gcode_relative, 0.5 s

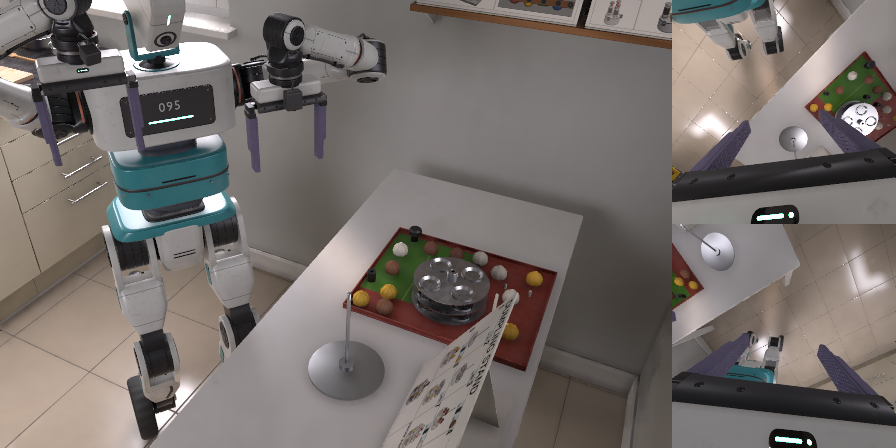R 403 -177 1255, 0 0 -100, 0 -100 0, 128. L 403 177 1161, 0 0 -100, 0 100 0, 128. Base. Camera 1446 -235 1758, -74 37 -56, 44 90 2

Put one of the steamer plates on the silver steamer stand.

M100 (base) 125.2 0.0 0.0
